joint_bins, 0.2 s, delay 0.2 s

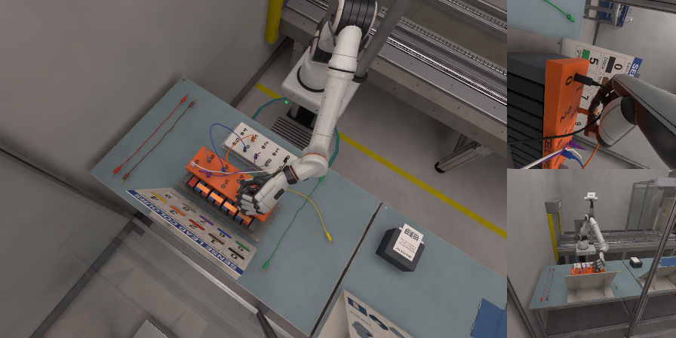R joints -21 26 108 96 -57 -109, 731 12 166, 27 -86 -43, 95 31 -4, 0, tips 23 55 154, 28 77 158, 9 63 91, -14 60 81, -31 59 74. Torso joints 524. Base. Camera 943 160 1113, -32 -14 -94, -53 85 5

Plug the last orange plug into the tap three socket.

128 128 128 128 128 128 28 128 128 128 127 129 128 128 127 129 128 128 129 128 128 130 128 128 128 128
